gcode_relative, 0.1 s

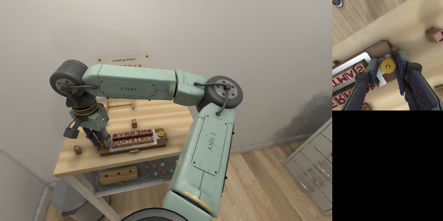R 581 144 43, 0 1 -100, 49 87 1, 30. Base. Camera 237 -16 473, 72 -14 -68, -19 -98 0

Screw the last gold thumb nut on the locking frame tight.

G91 G1 X-0.2 Y-0.6 Z-0.2 A0.1 B0.0 C10.5 S29.8
